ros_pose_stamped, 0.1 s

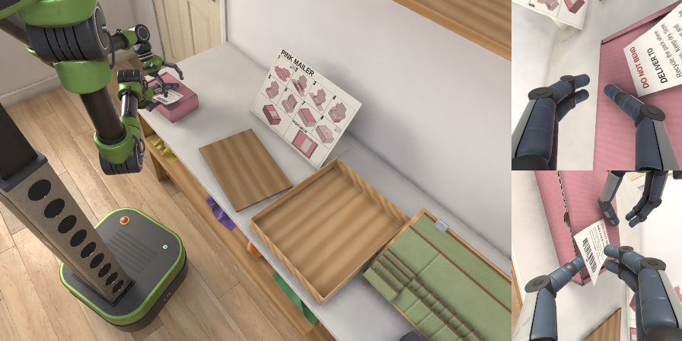R 472 27 113, 79 7 -61, 61 -20 77, 22, tips 0 -21 145, 12 18 146, -12 18 147. L 610 55 95, 32 -78 -54, -72 17 -67, 19, tips 0 19 145, 12 -18 147, -12 -18 147. Base. Camera -268 -845 1089, 52 29 -80, 53 -85 4
right_pose: {position: {x: 0.4717, y: 0.0270, z: 0.1132}, orientation: {x: 0.686, y: 0.578, z: 0.362, w: 0.255}}
right_gripper: {position: 0.0218}
right_thumb: {thumb_x: 0.0000, thumb_y: -0.0212, thumb_z: 0.1446}
right_index: {index_x: 0.0115, index_y: 0.0177, index_z: 0.1463}
right_middle: {middle_x: -0.0115, middle_y: 0.0177, middle_z: 0.1468}
left_pose: {position: {x: 0.6102, y: 0.0550, z: 0.0953}, orientation: {x: 0.438, y: -0.761, z: 0.474, w: 0.061}}
left_gripper: {position: 0.0192}
left_thumb: {thumb_x: 0.0000, thumb_y: 0.0186, thumb_z: 0.1451}
left_index: {index_x: 0.0115, index_y: -0.0178, index_z: 0.1467}
left_middle: {middle_x: -0.0115, middle_y: -0.0177, middle_z: 0.1465}
base: {forward: 0.0000, left: 0.0000, turn_left: 0.000}

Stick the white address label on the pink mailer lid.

right_pose: {position: {x: 0.4741, y: 0.0099, z: 0.1183}, orientation: {x: 0.682, y: 0.594, z: 0.396, w: 0.159}}
right_gripper: {position: 0.0209}
right_thumb: {thumb_x: 0.0000, thumb_y: -0.0207, thumb_z: 0.1447}
right_index: {index_x: 0.0115, index_y: 0.0172, index_z: 0.1465}
right_middle: {middle_x: -0.0115, middle_y: 0.0179, middle_z: 0.1468}
left_pose: {position: {x: 0.6098, y: 0.0542, z: 0.0909}, orientation: {x: 0.438, y: -0.761, z: 0.474, w: 0.060}}
left_gripper: {position: 0.0289}
left_thumb: {thumb_x: 0.0000, thumb_y: 0.0286, thumb_z: 0.1474}
left_index: {index_x: 0.0115, index_y: -0.0174, index_z: 0.1464}
left_middle: {middle_x: -0.0115, middle_y: -0.0171, middle_z: 0.1465}
base: {forward: 0.0001, left: -0.0003, turn_left: 0.000}
